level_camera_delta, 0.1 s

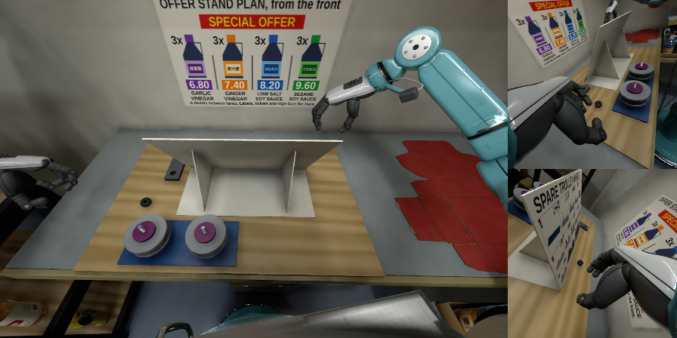R 217 313 434, 0 100 0, -94 0 35, 48, tips 15 15 124, 24 78 126, 6 78 125. L -447 362 230, 35 89 -30, -65 0 -76, 18, tips 17 -23 107, 17 -70 108, 6 -43 74. Base. Camera 526, 0 75 66, 100 0 0

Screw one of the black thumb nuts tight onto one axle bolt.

R500500500500500500501t500500500i500501500m501500500 L500500500t499501500i500499500m500500500 B499499505
